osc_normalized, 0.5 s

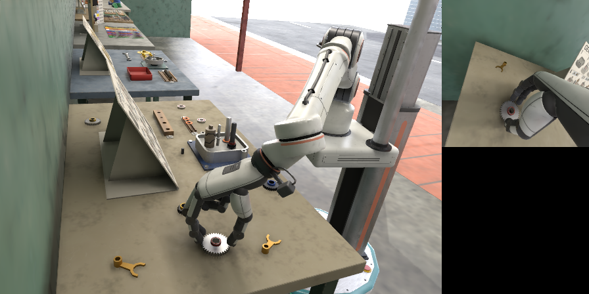R 599 565 30, 1 2 -100, 94 -34 0, 49, tips 21 31 176, 34 102 178, 9 102 178, -14 57 94, -30 55 84. Base. Camera 725 1117 534, -18 -87 -45, -98 16 9

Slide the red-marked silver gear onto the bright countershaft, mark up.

[-0.003, 0.003, -0.032, 0.000, 0.000, 0.000, 0.36, -0.001, 0.028, -0.001, 0.000, -0.030, 0.000, 0.002, 0.007, 0.000, 0.000, 0.000, 0.000, 0.000, 0.000, 0.000, 0.000, 0.000, 0.000]
